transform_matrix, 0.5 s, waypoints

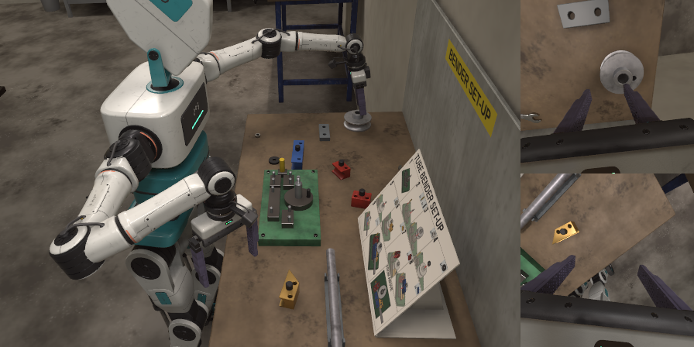R 330 -389 208, 0 0 -100, -63 -78 0, 128. L 595 558 104, 17 3 -98, -18 98 0, 66. Base. Camera 602 -1100 1038, -20 77 -60, 98 21 -6
right matrix: 0.776 -0.631 0.000 0.330 -0.631 -0.776 0.003 -0.389 -0.002 -0.002 -1.000 0.208; gripper: 0.128
left matrix: -0.969 -0.175 0.174 0.595 -0.173 0.984 0.032 0.558 -0.177 0.001 -0.984 0.104; gripper: 0.066
base: 0.000 0.000 0.000

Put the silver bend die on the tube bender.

right matrix: 0.776 -0.631 0.000 0.331 -0.631 -0.776 0.002 -0.388 -0.002 -0.002 -1.000 0.208
left matrix: -0.955 -0.176 0.237 0.581 -0.172 0.984 0.039 0.593 -0.240 -0.004 -0.971 0.099
